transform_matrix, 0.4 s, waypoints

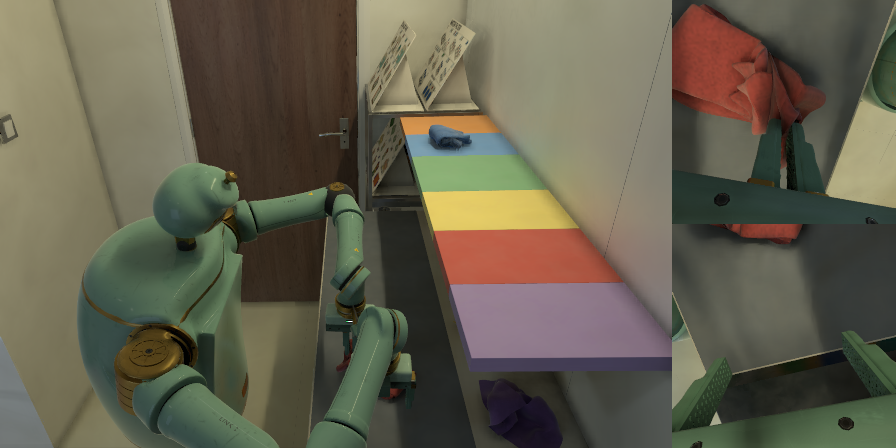R 463 -133 981, 0 13 -99, 100 -3 0, 100. L 404 64 932, -1 1 -100, -100 5 1, 7. Base. Camera 420 -819 1767, -4 87 -49, 100 3 -3
right matrix: 0.029 1.000 0.005 0.463 0.991 -0.029 0.131 -0.133 0.131 0.001 -0.991 0.981; gripper: 0.100
left matrix: -0.051 -0.999 -0.009 0.404 -0.999 0.051 0.008 0.064 -0.007 0.009 -1.000 0.932; gripper: 0.007
base: 0.000 0.000 0.000

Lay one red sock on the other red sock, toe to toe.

right matrix: 0.029 1.000 0.005 0.463 0.991 -0.029 0.131 -0.133 0.132 0.001 -0.991 0.981
left matrix: -0.138 -0.971 -0.193 0.471 -0.990 0.133 0.039 0.052 -0.012 0.196 -0.980 0.947; gripper: 0.008
